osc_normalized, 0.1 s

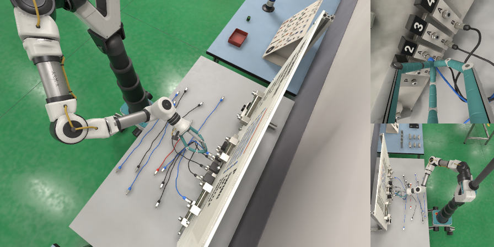R 656 -131 140, 86 -2 -51, -51 1 -86, 0, tips 0 -1 196, 4 6 197, -5 5 198. Base. Camera 710 -396 1038, -22 33 -92, 81 59 2

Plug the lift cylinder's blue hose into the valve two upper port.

[0.004, -0.001, 0.001, 0.000, 0.000, 0.000, 0.78, 0.000, 0.000, 0.000, 0.000, 0.000, 0.000, 0.000, 0.000, 0.000, 0.000, 0.000, 0.000]
